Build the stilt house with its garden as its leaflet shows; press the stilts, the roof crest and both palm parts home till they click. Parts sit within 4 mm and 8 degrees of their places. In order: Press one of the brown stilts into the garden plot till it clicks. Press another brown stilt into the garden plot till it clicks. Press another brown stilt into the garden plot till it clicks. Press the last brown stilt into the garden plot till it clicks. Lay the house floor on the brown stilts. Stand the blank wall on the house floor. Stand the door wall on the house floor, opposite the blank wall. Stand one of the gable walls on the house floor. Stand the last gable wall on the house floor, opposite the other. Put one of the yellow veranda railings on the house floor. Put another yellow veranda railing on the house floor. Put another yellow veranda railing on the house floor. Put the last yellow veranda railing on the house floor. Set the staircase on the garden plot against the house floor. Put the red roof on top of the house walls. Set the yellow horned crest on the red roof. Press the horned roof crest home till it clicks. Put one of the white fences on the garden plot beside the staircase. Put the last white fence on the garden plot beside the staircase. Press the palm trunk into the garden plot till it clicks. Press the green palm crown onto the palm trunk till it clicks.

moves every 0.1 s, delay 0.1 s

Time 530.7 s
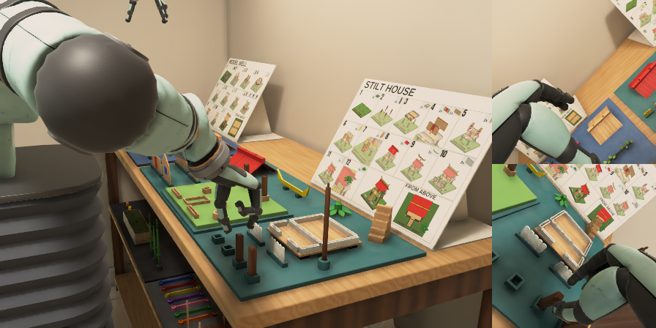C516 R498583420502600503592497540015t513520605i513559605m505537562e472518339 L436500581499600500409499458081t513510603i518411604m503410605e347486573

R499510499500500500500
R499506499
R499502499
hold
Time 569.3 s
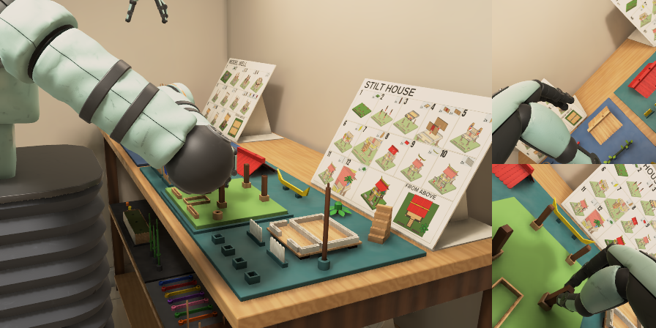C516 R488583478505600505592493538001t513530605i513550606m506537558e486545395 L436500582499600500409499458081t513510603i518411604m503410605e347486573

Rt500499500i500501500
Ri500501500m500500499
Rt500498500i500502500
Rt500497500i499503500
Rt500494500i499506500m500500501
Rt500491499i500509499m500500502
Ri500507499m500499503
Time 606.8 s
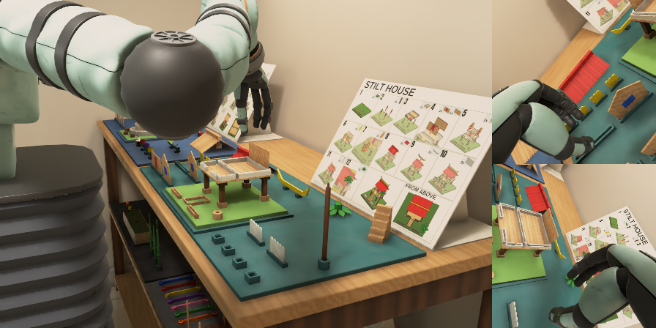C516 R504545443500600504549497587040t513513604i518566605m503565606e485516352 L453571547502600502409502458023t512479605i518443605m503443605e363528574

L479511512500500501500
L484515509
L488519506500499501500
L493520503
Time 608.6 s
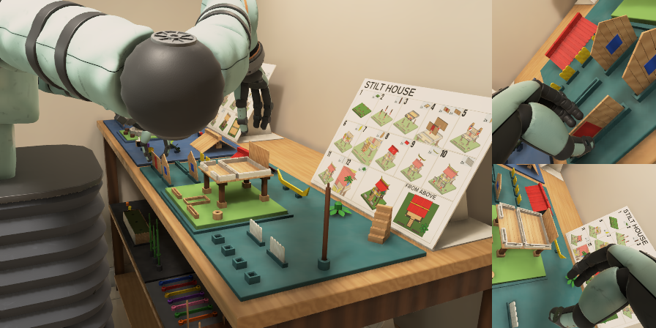C516 R504545443500600504549497587040t513513604i518566605m503565606e485516352 L443589552500600501409500458022t513477604i518443605m503443605e352532570

L500498499t500496500i500504500m500505500
hold
L499499499t500499500i500501500m500501500
L499499499t500495498i500503499m500501499
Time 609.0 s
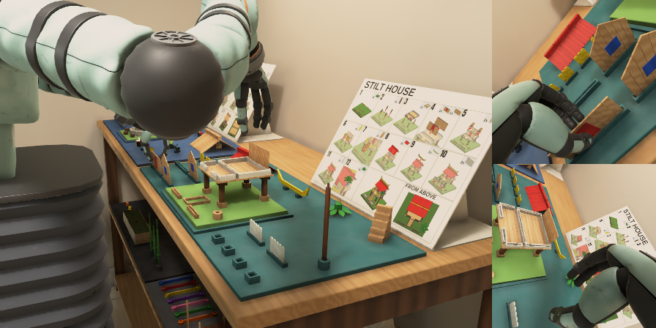C516 R504545443500600504549497587040t513513604i518566605m503565606e485516352 L443589552500600500409500459015t513474604i518447605m503447605e352532570

Lt500499500i500499500m500501500
Lt500497500i500502500m500502500
Lt501495499i500503500m500502500
Lt501494498i500505499m500502499
Lt500503501i500500501m500500501
Lt499501502i500502501m500504501
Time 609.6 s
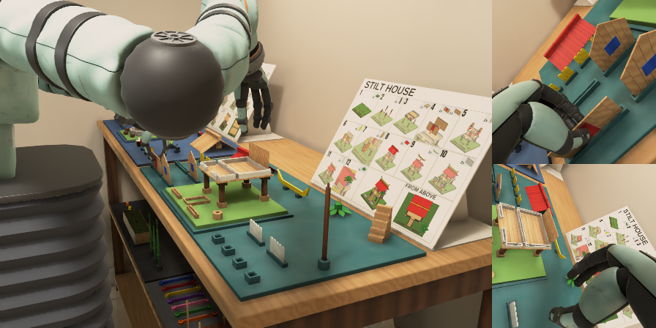C516 R504545443500600504549497587040t513513604i518566605m503565606e485516352 L443589552500600500409500459005t514468603i518451604m503449604e352532570

Li500503501
Lt500496501i500506500m500506500
Lt500494500i500506500m500506500
Lt500496499m500501499
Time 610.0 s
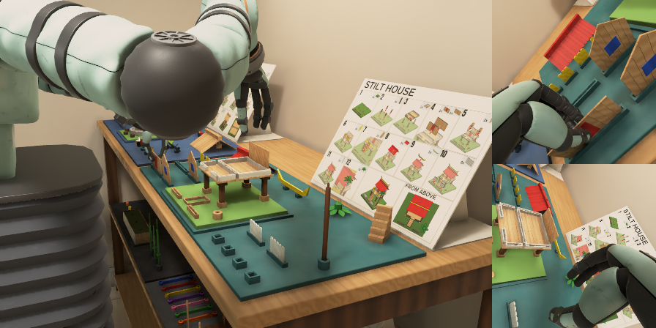C516 R504545443500600504549497587040t513513604i518566605m503565606e485516352 L443589552500600500409500459002t513468605i518454606m503454606e352532570

Lt500494498i500505498m500502499
Lt501490496i499506497m500503498
hold
Li499506498m500504499
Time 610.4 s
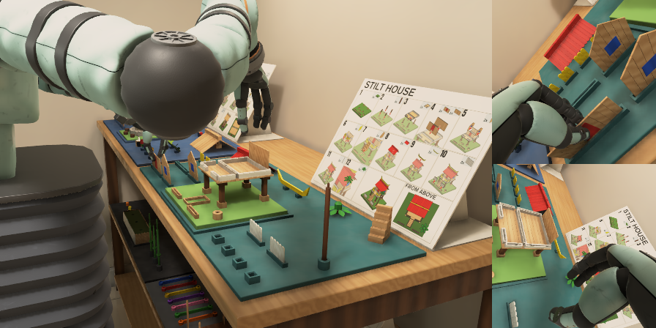C516 R504545443500600504549497587040t513513604i518566605m503565606e485516352 L443589552500600500409500459000t513466605i518456606m503455605e352532570

hold
hold
L500499498
hold
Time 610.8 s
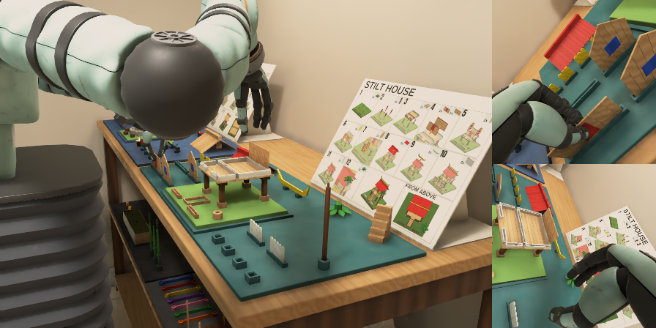C516 R504545443500600504549497587040t513513604i518566605m503565606e485516352 L444589552500600500409500459000t513466604i517456606m503456606e353532569

hold
L499494499e502494503
L499489499
L499484499
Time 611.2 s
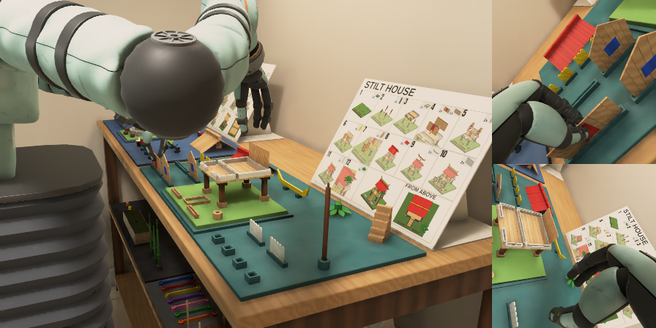C516 R504545443500600504549497587040t513513604i518566605m503565606e485516352 L444588552500600500409500459000t513467604i517456606m503456606e353530570

L499480499
L500475500
L501471500
L505472499
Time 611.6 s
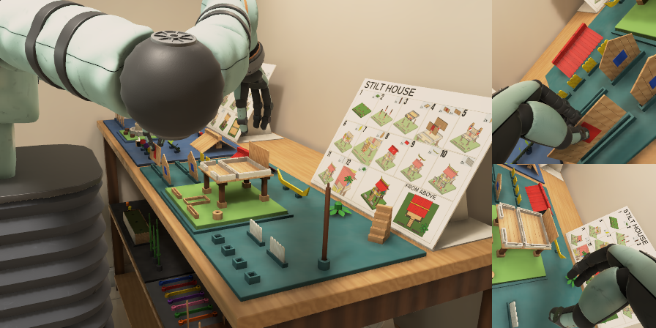C516 R504545443500600504549497587040t513513604i518566605m503565606e485516352 L444580552500600500409500459000t513466604i517456606m503456606e354526572

L509474498
L513477497
L517480495
L518484491
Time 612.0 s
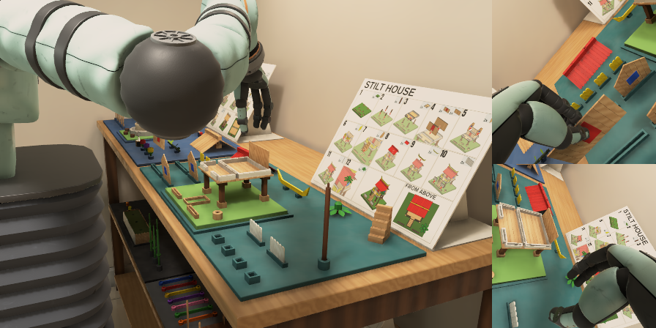C516 R504545443500600504549497587040t513513604i518566605m503565606e485516352 L448569551500600500409500459000t513466604i517456606m503456606e359521575

L519487487
L520491482
L520493477
L519495473500500499500
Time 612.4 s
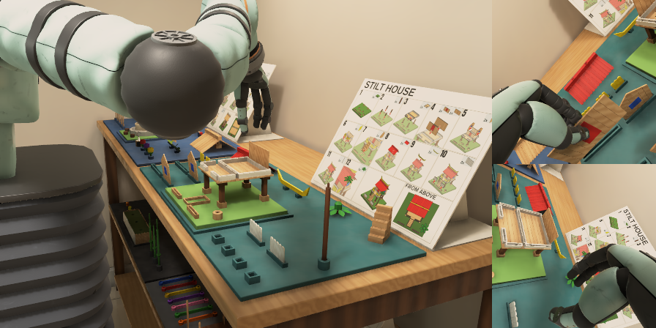C516 R504545443500600503549497587040t513513604i518566605m503565606e485516352 L456564546500600500409500459000t513466604i517456606m503456606e371525576

L519496472
L518497472
L518498472501501499500
L518498472t500492497m501504497
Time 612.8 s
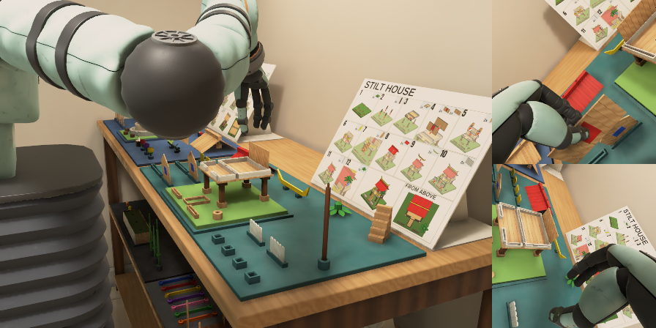C516 R504545443500600503549497587040t513513604i518566605m503565606e485516352 L466563532501600501409501459000t513466604i517456606m503456606e392534571

L518498472500500499500
L519498472500500499500
L519498472501500498500
L519498472t500492498m500503499
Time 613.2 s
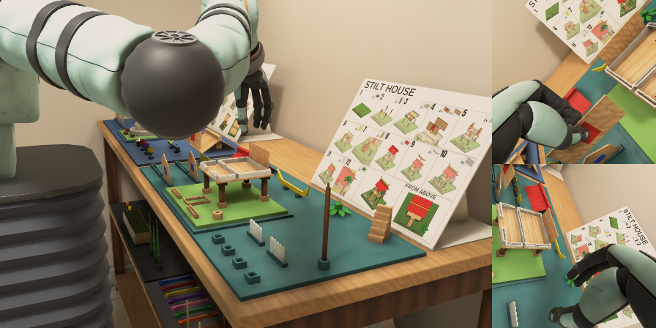C516 R504545443500600504549497587040t513513604i518566605m503565606e485516352 L474563522501600502409502459000t513466604i517456606m504456605e403537565

L519498473
L518498474500500499500
L517497474
L516497475500501498500
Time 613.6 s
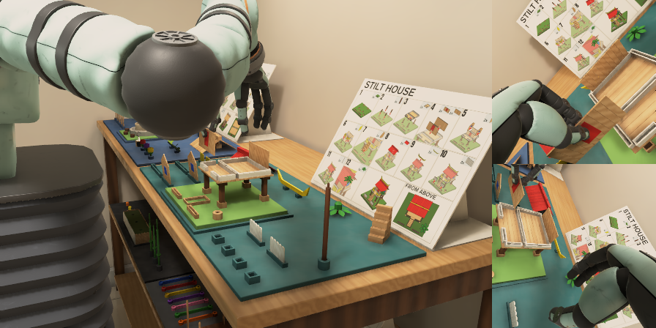C516 R504545443500600504549497587040t513513604i518566605m503565606e485516352 L483562510503600503409503459000t512466605i517456606m503456605e417540556

L515498477
L513498480500500499500
L511499483
L509500486500500499500
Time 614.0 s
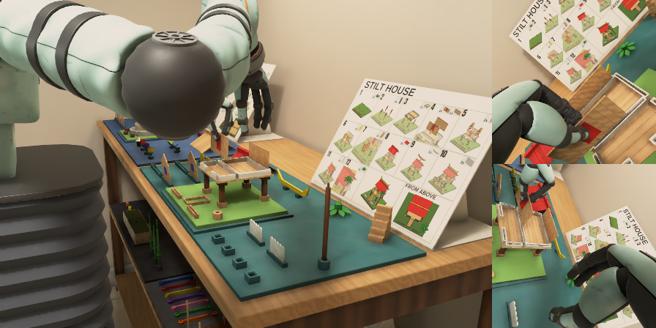C516 R504545443500600504549497587040t513513604i518566605m503565606e485516352 L491562498504600503409505459000t512466605i517456606m503456605e427540545

L507502489
L504505493
L501507496
L499507498
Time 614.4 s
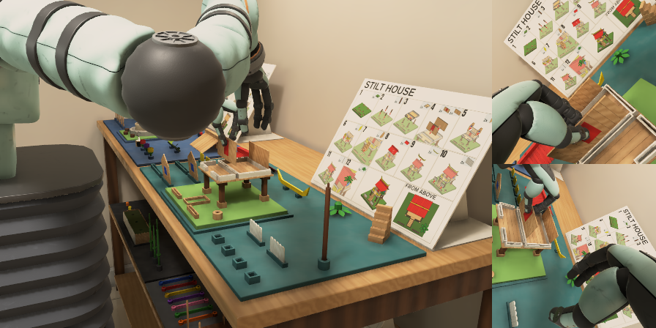C516 R504545443500600504549497587040t513513604i518566605m503565606e485516352 L494564494504600503409505459000t512466605i517456606m503456605e429541542

L499504500
L499502500
hold
hold
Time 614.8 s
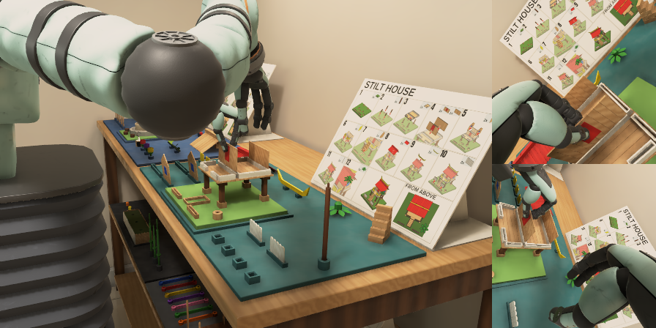C516 R504545443500600504549497587040t513513604i518566605m503565606e485516352 L494567493504600503409505459000t512466605i517456606m503456605e429541541

hold
L498498501
hold
L499498502500500499500
L499499504500501498500
L498499504500501497500
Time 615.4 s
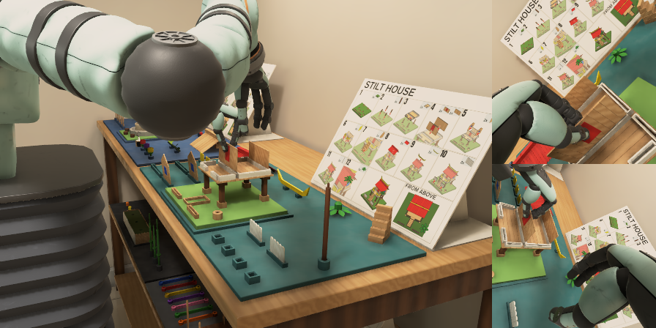C516 R504545443500600504549497587040t513513604i518566605m503565606e485516352 L494567494506600503409507460000t512466605i517456606m503456605e428541542

hold
L498499501500500499500
hold
hold
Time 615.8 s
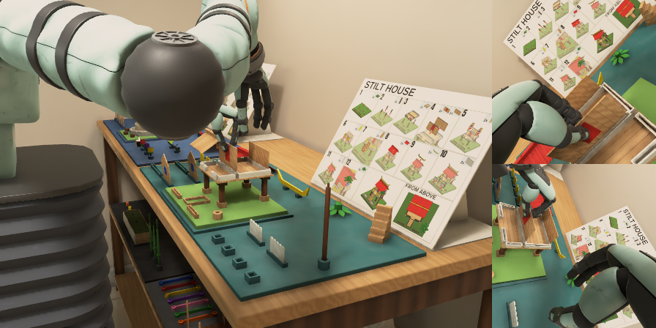C516 R504545443500600504549497587040t513513604i518566605m503565606e485516352 L494567495508600503409509460000t512466605i517456606m503456605e427542543

hold
hold
hold
L498498501
hold
hold
L499499501
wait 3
L499499500
hold
L499500500
L499500500
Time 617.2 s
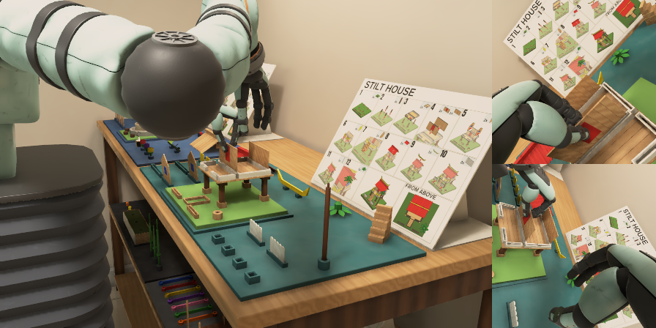C516 R504545443500600504549497587040t513513604i518566605m503565606e485516352 L494567495508600503409509460000t512466605i517456606m503456605e427542543

L499501500
L499501500
L498502500
L498502501
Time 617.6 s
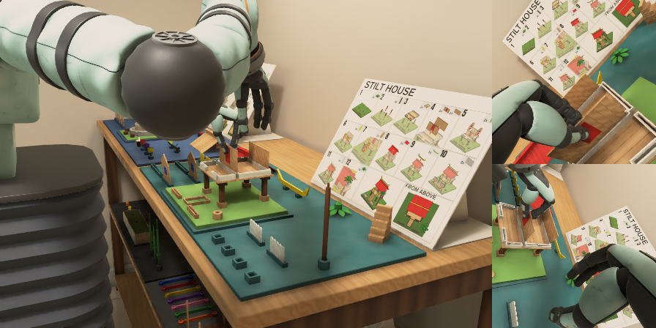C516 R504545443500600504549497587040t513513604i518566605m503565606e485516352 L494568495508600503409509460000t512466605i517456606m503456605e427542543

L499502501
L499502501
L499502502
hold
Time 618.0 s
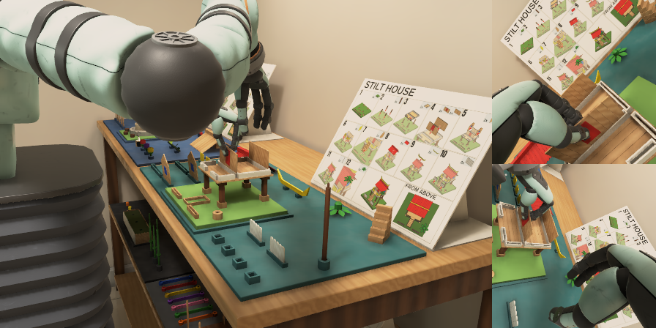C516 R504545443500600504549497587040t513513604i518566605m503565606e485516352 L494569494508600503409509460000t513466605i517456606m503456605e427542543

hold
L498500501
hold
hold
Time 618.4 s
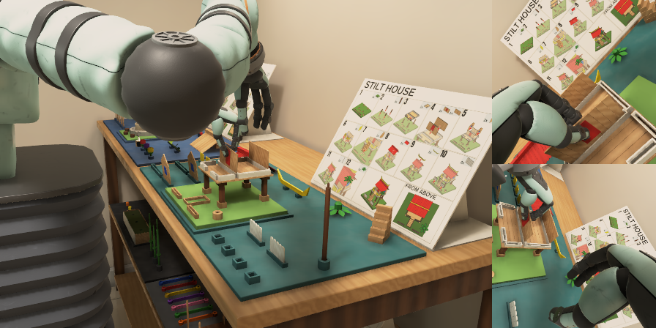C516 R504545443500600504549497587040t513513604i518566605m503565606e485516352 L494569495508600503409509460000t513466605i517456606m503456605e427542543

L498498502498500498500
L497497502497500497500
L496497503497500496500
L497498502496500496500
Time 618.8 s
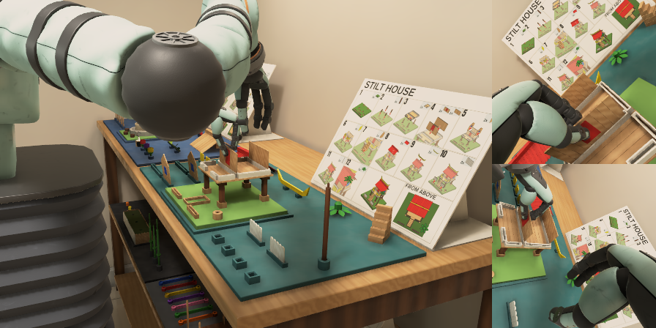C516 R504545443500600504549497587040t513513604i518566605m503565606e485516352 L494569495511599500409510460000t513466605i517456606m503456605e425543545

hold
L498498502
hold
hold
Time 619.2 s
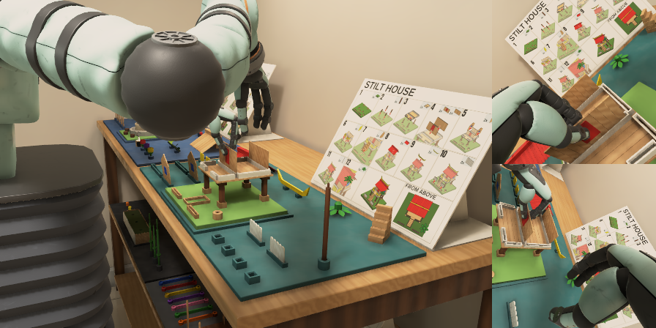C516 R504545443500600504549497587040t513513604i518566605m503565606e485516352 L494569495514599497409511460000t513466605i517456606m503456605e424543546

L499499501499500501500
L500499501
L500499501499500501500
L499500501
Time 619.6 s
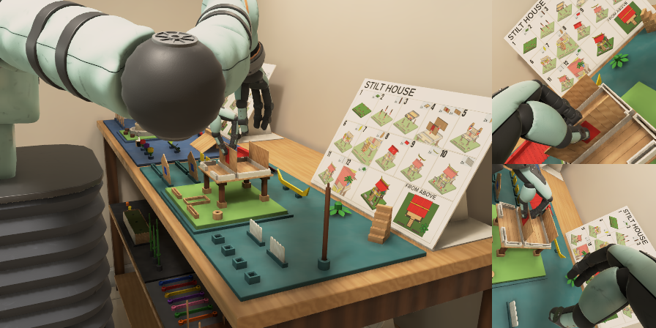C516 R504545443500600504549497587040t513513604i518566605m503565606e485516352 L494569495512599496409510460000t513466605i517456606m503456605e424543546

L498501500
L498502500
L499502501
L499502502
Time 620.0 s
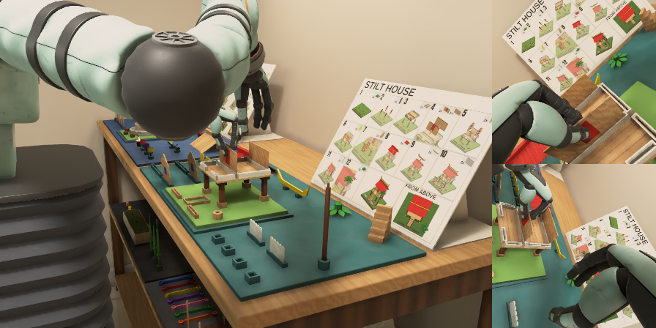C516 R504545443500600504549497587040t513513604i518566605m503565606e485516352 L494569495512599496409509460000t513466605i517456606m503456605e424543546

L498502502
hold
hold
hold
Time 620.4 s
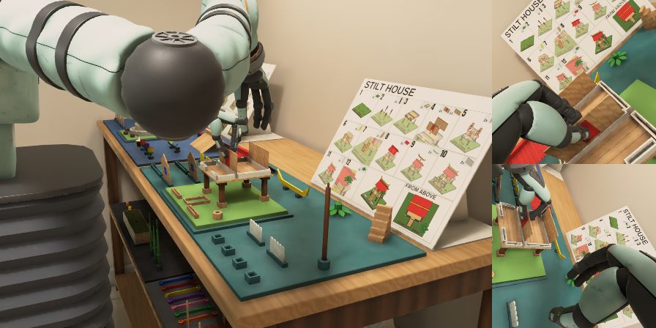C516 R504545443500600504549497587040t513513604i518566605m503565606e485516352 L494570495512599496409509460000t513467605i517456606m503456605e423543546

hold
Lt500496499i500503499m500501500
Lt501500500i500501500m500501500
Lt500501500i500499500m500499500
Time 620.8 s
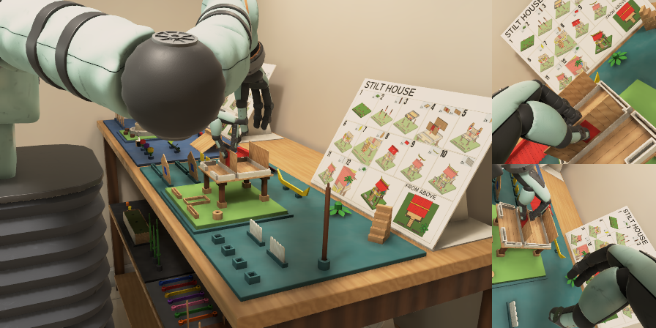C516 R504545443500600504549497587040t513513604i518566605m503565606e485516352 L494570495512599496409509460000t513467605i518456606m503456606e423543546

Lt500501500i500498500m500498500
Lt500502499i500496500m500497499
Lt500502500i500495500m500497500
Lt500508499i500487499m500492500
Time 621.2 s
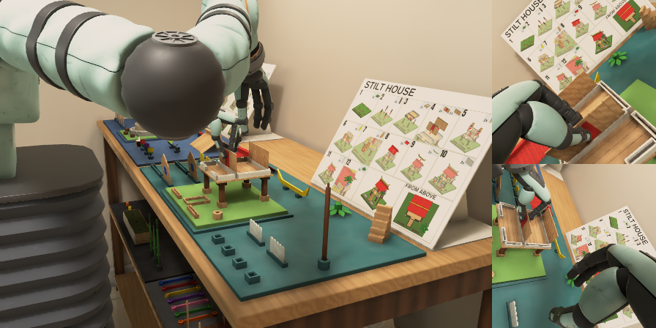C516 R504545443500600504549497587040t513513604i518566605m503565606e485516352 L494570495512599496409509460002t513470605i517456606m503453605e423543546

Lt500510500m500490500
Lt500507500
Lt500503500m500496500
hold
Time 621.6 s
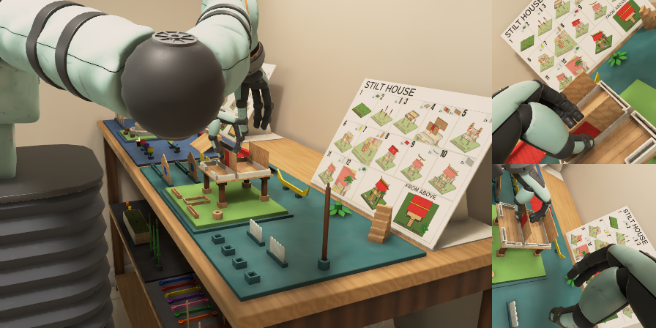C516 R504545443500600504549497587040t513513604i518566605m503565606e485516352 L494570495512599496409509460021t513478605i517445605m503444605e423543546

hold
L499496500
L499492500
L498486501e504494502
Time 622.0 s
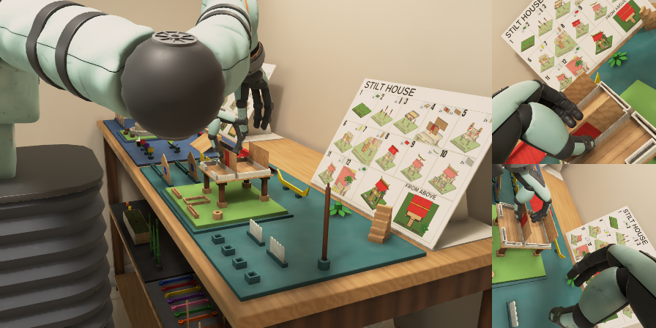C516 R504545443500600504549497587040t513513604i518566605m503565606e485516352 L494569495512599496409509459022t513478605i517443605m503443605e424543546

L497482501
L496483504
L494487508
L491492513
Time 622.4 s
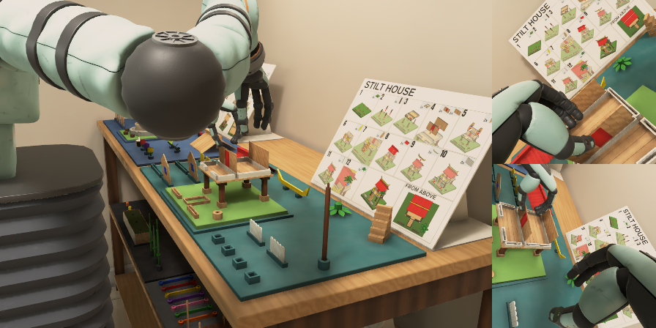C516 R504545443500600504549497587040t513513604i518566605m503565606e485516352 L493563496512599496409509459022t513478605i517443605m503443605e425541547

L488496517
L485499522
L482501527501500501500
L480502530501500502500
